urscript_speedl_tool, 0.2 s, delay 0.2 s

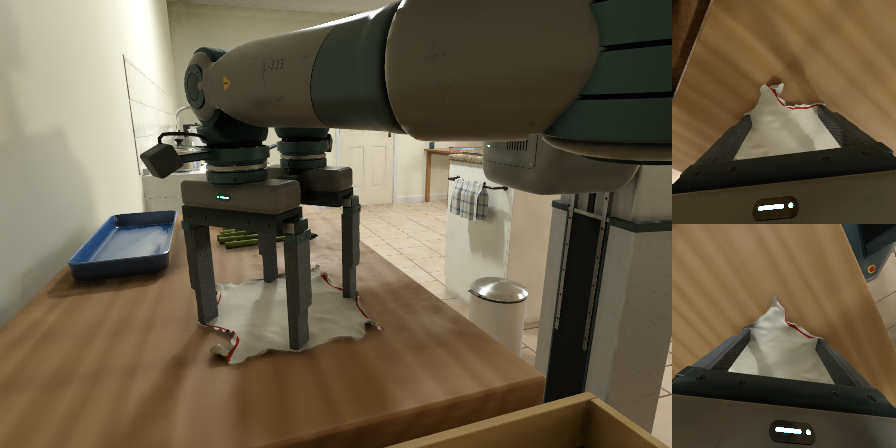R -45 222 549, 0 100 1, 89 0 -45, 122. L -103 221 421, 1 100 1, -88 0 47, 123. Base. Camera 235, 0 24 97, 100 2 0

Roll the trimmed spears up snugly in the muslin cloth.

speedl(in_tool([-0.001, 0.002, -0.028, 0.00, 0.01, 0.13]), a=5) # right
rq_move(21) # right
speedl(in_tool([-0.002, -0.001, -0.028, -0.02, 0.01, 0.14]), a=5) # left
rq_move(19) # left
set_base([0.000, 0.000, 0.00])
